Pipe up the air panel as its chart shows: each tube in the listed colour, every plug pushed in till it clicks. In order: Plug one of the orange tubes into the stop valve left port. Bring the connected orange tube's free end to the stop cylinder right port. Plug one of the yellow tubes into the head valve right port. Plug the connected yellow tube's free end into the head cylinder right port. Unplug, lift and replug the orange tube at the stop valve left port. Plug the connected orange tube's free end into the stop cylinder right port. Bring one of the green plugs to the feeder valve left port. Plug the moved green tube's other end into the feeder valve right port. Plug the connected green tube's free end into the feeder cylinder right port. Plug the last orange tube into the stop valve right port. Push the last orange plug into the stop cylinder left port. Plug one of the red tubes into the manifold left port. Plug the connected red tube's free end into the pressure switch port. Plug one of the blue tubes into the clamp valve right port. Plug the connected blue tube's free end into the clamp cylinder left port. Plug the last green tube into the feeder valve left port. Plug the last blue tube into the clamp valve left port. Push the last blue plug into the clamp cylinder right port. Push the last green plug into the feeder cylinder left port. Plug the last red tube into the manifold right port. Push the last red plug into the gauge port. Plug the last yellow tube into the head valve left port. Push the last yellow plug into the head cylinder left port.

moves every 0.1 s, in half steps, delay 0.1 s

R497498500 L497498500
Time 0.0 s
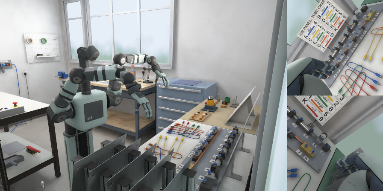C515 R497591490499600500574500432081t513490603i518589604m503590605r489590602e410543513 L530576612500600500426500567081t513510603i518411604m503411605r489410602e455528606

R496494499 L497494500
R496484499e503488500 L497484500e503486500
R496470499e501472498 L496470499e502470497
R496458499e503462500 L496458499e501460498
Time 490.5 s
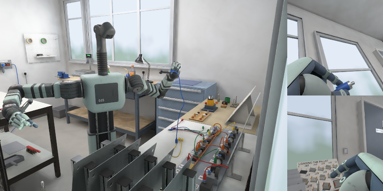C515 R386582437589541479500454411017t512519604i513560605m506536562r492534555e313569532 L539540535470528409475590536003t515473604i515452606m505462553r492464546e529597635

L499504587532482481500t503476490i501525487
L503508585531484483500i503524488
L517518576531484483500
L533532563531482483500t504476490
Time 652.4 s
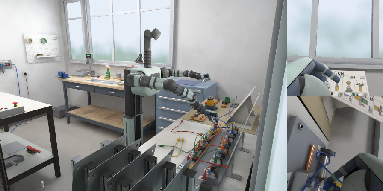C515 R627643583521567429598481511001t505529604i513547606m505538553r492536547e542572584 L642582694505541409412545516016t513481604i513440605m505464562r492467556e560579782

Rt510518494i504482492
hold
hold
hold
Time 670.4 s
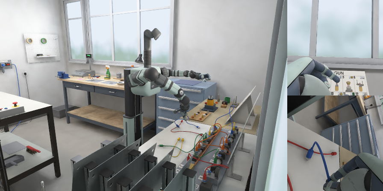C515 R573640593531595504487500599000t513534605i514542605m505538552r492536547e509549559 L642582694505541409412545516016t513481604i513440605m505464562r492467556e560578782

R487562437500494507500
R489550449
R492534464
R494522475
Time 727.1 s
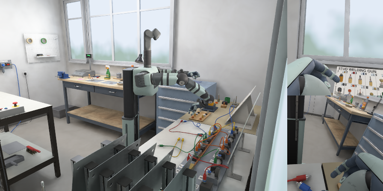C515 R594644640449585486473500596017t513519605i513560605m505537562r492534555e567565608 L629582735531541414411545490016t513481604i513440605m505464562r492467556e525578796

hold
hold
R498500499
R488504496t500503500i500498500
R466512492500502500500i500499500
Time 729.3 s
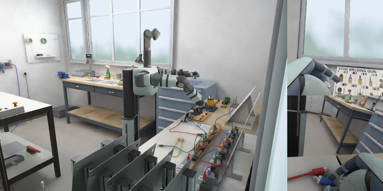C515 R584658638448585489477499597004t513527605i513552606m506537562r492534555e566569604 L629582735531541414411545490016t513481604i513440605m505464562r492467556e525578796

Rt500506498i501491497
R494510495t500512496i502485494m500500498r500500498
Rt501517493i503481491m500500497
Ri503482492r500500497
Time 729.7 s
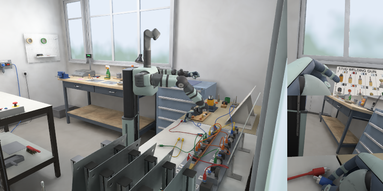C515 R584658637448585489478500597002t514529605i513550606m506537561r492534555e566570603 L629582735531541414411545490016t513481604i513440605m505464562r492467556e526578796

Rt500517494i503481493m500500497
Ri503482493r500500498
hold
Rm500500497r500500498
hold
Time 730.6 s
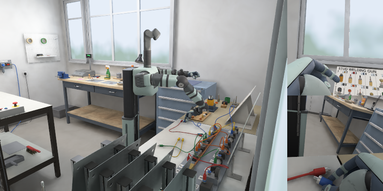C515 R584658637448585488478500597002t513528605i513549606m506537554r492534549e566569603 L629582735531541414411545490016t513481604i513440605m505464562r492467556e526578796

R499458492t501513496i502487496m500501498r500501498
R501454488t501509497i501492497
R501464488m500501499
Rr500501500
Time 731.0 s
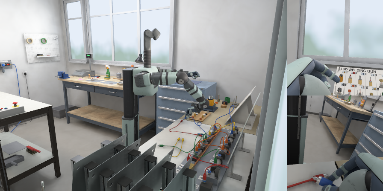C515 R585649635448585488478500598003t513528605i513550606m506538552r492535547e565562601 L629582735531541414411545490016t513481604i513440605m505464562r492467556e525578796

R500496497m500500501
R498498499
hold
hold
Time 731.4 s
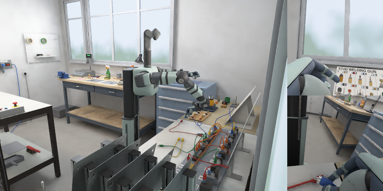C515 R585648635448585488478500597003t513528604i513550606m506538553r492536547e565561601 L629582735531541414411545490016t513481604i513440605m505464562r492467556e525578796

R494484491t502511497i502489497
R491468483i502488496
R486448472
R484432462m500500499r500501499
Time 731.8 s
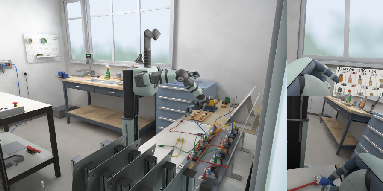C515 R584644632448585488478500598003t513528605i513550606m506538553r492536548e564557599 L629582735531541414411545490016t513481604i513440605m505464562r492467556e525578796

R480428457496504499500t501512496
R478434456490510497500t501513496i502488496
R480442457481516495500t501515495i502485495
R480448457475522493500t502518494i503483494
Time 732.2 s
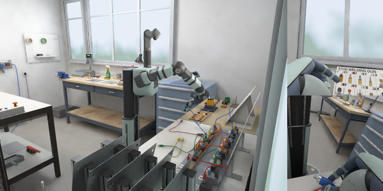C515 R580629623449585486483506598003t513528605i513550606m506538552r492537547e558543594 L629582735531541414411545490016t513481604i513440605m505464562r492467556e525578796

R480450457473524492500t502519492i503481492
R480452454473526492500t502521491i504479490e454440490
R480454454472526494500t503523490i501476488
R480454454474526495500t507521491
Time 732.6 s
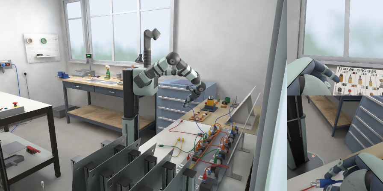C515 R576617612450584477505529596000t508531604i517549606m506538552r492537547e545524592 L629582735531541414411545490016t513481604i513440605m505464562r492467556e525578796

R480454454473524492500t511521491i501477489
R480456454473524492500i502478490
R480456454472526494500t509517494i502485494
R480454454472526494500t504515494i502487495
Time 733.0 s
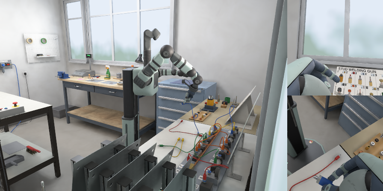C515 R572609603450582471522545587002t515529604i514549606m506538552r492537547e537515593 L629582735531541414411545490016t513481604i513440605m505464562r492467556e525578796

R480454454473524492500t500511496i500490496
R480454454473524492500i500489496
R481452455472526494500
R482450458472526494500t499511497
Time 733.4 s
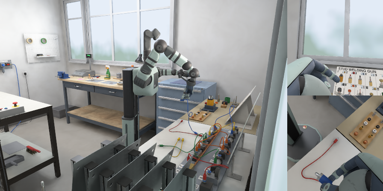C515 R568599593448578464541559570002t517529604i513550606m506538552r492537547e526506598 L629582735531541414411545490016t513481604i513440605m505464562r492467556e525578796

R482450461473524492500
R484448462473524492500
R485446463473526492500
R487442467472526494500
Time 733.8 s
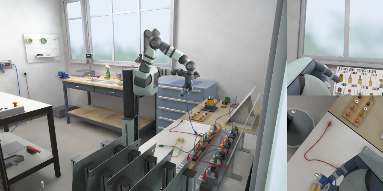C515 R565587585445573459556569547002t516529605i513550606m506538552r492537547e518500605 L629582735531541414411545490016t513481604i513440605m505464562r492467556e526578796

R488440476472526494500e478486541
R492438481473526492500e479490514
R491436488473524492500e482496484
R488440496473524492500t499512496i502487496e488502473
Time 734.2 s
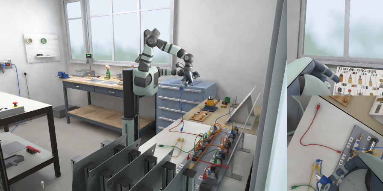C515 R563574580440567456566572520002t516529605i513550606m506538552r492537547e512497612 L629582735531541414411545490016t513481604i513440605m505464562r492467556e526578796

R473458502479518491500t500515495i503485495e483508447
R456480504484510491500t500517493i503483493e472514418
R439514504487502487500t500519493i503481492e459526396
R432542503488496483500t501521491i504479490e454536392
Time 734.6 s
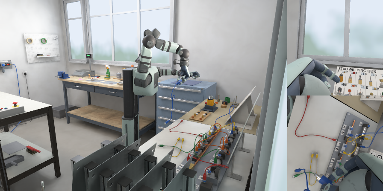C515 R557567581441565453573568502002t515529605i513549606m506538552r492537547e507499600 L629582735531541414411545490016t513481604i513440605m505464562r492467556e526578796

R448556503489492482500t501523490i503477489e465534420
R474560505489494482500i500477489e486524456
R515558507489494482500t505523490
R552552507489492482500t504520492i503481492
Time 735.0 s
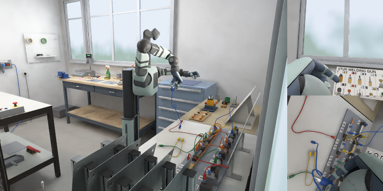C515 R550581581454568443583556500002t513529604i514549606m506538552r492537547e501506582 L629582734531541414411545490016t513481604i513440605m505464562r492467556e526578796

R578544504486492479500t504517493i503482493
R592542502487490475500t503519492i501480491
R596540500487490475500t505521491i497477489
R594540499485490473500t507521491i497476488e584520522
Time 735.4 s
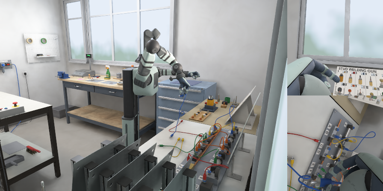C515 R567589582468568434590543501000t511531604i519549606m506538552r492537547e513507585 L630582735531541414411545490016t513481604i513440605m505464562r492467556e526578796

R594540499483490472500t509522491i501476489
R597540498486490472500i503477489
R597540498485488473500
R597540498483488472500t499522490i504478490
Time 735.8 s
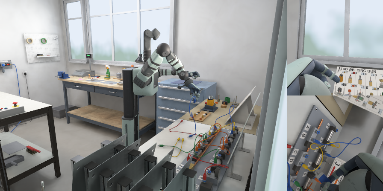C515 R589598582486565425597525504001t519530604i513549606m506538552r492537547e531512590 L629582735531541414411545490016t513481604i513440605m505464562r492467556e526578796

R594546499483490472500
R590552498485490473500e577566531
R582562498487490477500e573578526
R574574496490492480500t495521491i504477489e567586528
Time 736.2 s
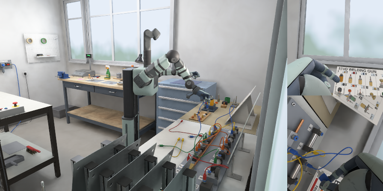C515 R613611582505556417599506510000t520531604i514549606m506538552r492537547e552528599 L629582735531541414411545490016t513481604i513440605m505464562r492467556e525578796

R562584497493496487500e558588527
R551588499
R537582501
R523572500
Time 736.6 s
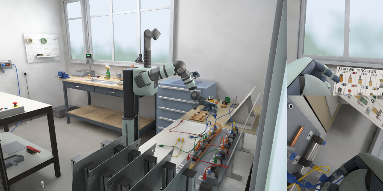C515 R624627582510553416599500512001t518530604i513549606m506538552r492537547e561542603 L629582735531541414411545490016t513481604i513440605m505464562r492467556e525578796

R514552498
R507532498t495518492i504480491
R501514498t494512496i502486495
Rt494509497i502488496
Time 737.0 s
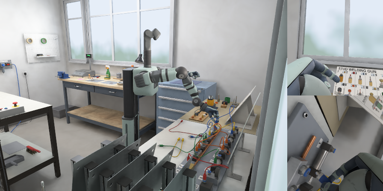C515 R627638582510553416599500512001t516530604i513549606m506538552r492537547e565553606 L629582735531541414411545490016t513481604i513440605m505464562r492467556e525578796

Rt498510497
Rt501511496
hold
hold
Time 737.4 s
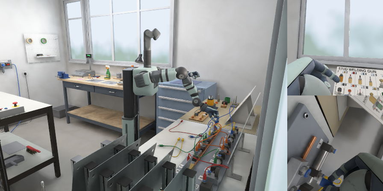C515 R627638582510553416599500512002t511529604i513549606m506538552r492537547e565554606 L629582735531541414411545490016t513481604i513440605m505464562r492467556e525578796

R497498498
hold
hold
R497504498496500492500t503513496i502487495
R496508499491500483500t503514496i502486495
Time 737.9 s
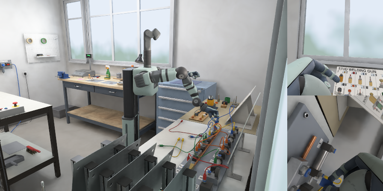C515 R627637582511552415599499512002t512529604i513549606m506538552r492537547e565553606 L629582735531541414411545490016t513481604i513440605m505464562r492467556e525578796

R494512501490500480500t503515495
R494512501490500480500
R496510502
R497510500498500496500
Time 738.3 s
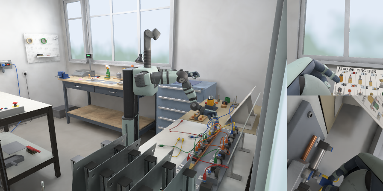C515 R627640582517544412598487513002t513529604i513549606m506538552r492537547e567562610 L629582735531541414411545490016t513481604i513440605m505464562r492467556e525578796

R497506498500500497500
R496506499500500497500
hold
Rt504517494i503482493
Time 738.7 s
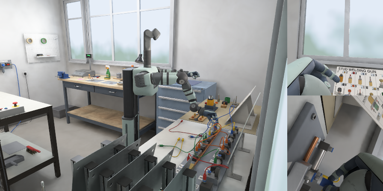C515 R627641582518543412598485513002t511529604i513550606m506538552r492537547e567564610 L629582735531541414411545490016t513481604i513440605m505464562r492467556e525578796

Rt505520492i504480491
Rt506523490i505477489
R497502498501500498500t506527488i505474487
R497506498t507529486i506472485
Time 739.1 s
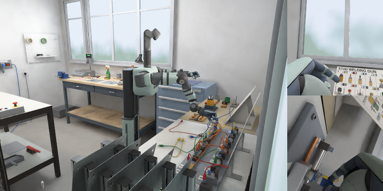C515 R627641582518543412598485513001t512529604i513549606m506538552r492537547e567564610 L629582735531541414411545490016t513481604i513440605m505464562r492467556e525578796

R497510498501500496500
R496512499502500494500
R494514498
R494512498501500498500
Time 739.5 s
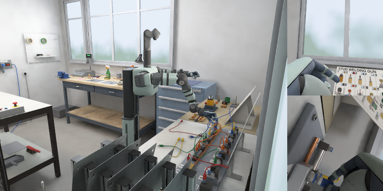C515 R627642582520543412597481513001t511530604i513549606m506538552r492537547e567566610 L629582735531541414411545490016t513481604i513440605m505464562r492467556e525578796

hold
hold
R497514498503500500500
R494518498502500497500
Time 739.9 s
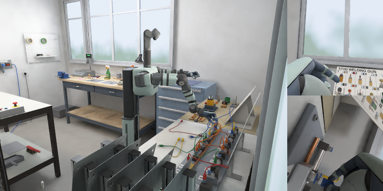C515 R627642582520542412597480513001t510530604i513549606m506538552r492537547e567567610 L629582735531541414411545490016t513481604i513440605m505464562r492467556e526578796

R494520498502500497500t510528486
R494522498502500497500
hold
hold
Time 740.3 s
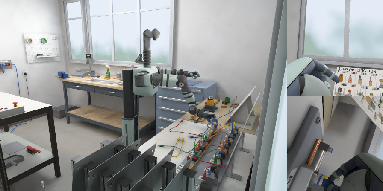C515 R627644583522542412596476513000t510531603i513550606m506538552r492537547e567570610 L629582735531541414411545490016t513481604i513440605m505464562r492467556e526578796

hold
R497506498t506514495i503484494 L505506476506510505500
R497500498t500499500i500499500 L511516456513522510500
R498500496i500501500 L514520443519528512500
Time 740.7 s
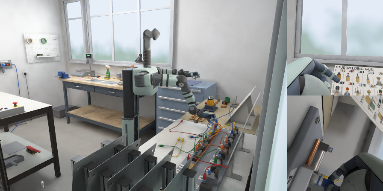C515 R626644583522542412596477513001t510531604i513550606m506538552r492537547e567570610 L630583732525545414410543496016t513481604i513440605m505464562r492467556e528577796

R498498499 L514522443519530512500
R494490508t501500500 L512522441517530513500
R491480518t501500500i500501500e500492500 L512522441519530515500
R489462532501500498500t500496500i499505499 L512522441520530513500
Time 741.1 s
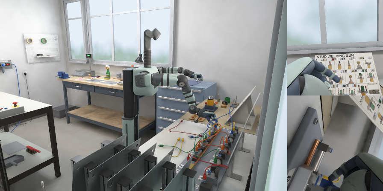C515 R626643584522543412596477513003t510529604i513552606m506538552r492537547e567568611 L633589719501557418408533522016t513481604i513440605m505464562r492467556e543572794

R486446537504500498500t501492500i499507499m500500502r500499504e501460521 L512522441519530512500
R489432534515498494500t502491500i499507499m499499506e496428522 L512522441519530512500
R490422523528498489500i500504500m499500505r500499504e485400503 L512522441519530512500
R487416507535498487500m500500505r500499504e471394468 L512522439519530512500
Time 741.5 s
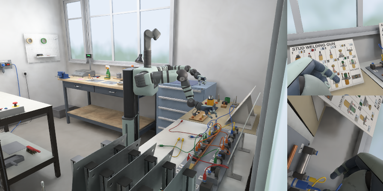C515 R625630591524549416595473512014t511521604i512559605m505537556r492536550e567559613 L636595707477567430414520547016t513481604i513440605m505464562r492467556e561567787

R481416495535496487500t501498501m500500502r500499504e460404437 L511522436520530513500
R478416486535496487500t501499501m500500502r500499504 L511522436520530513500
R476416482537496485500m500500502 L511522443517526511500
R473418479537496485500 L505514466510516507500
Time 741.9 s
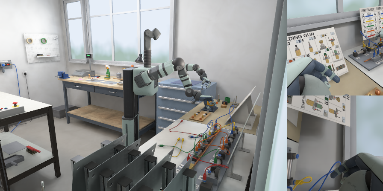C515 R621611590533569435591459504017t512519605i513560605m505537560r492534555e554532598 L639601693454573449427502569016t513481604i513440605m505464562r492467556e582559769

R470420477535494487500m500500502
R467420477535494487500
R465420476535496487500e388472407
R468424473535496487500m500500501
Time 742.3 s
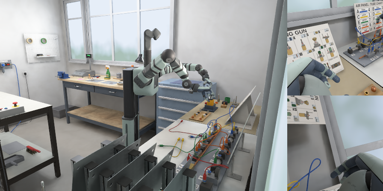C515 R616596587542578454587451496017t512519605i513560605m505537561r492534555e538522584 L639601692452573451429500570016t513481604i513440605m505464562r492467556e584558767

R470426470535496487500
R470426470535496487500
R466424472537496485500
R462428471537494485500e397554437
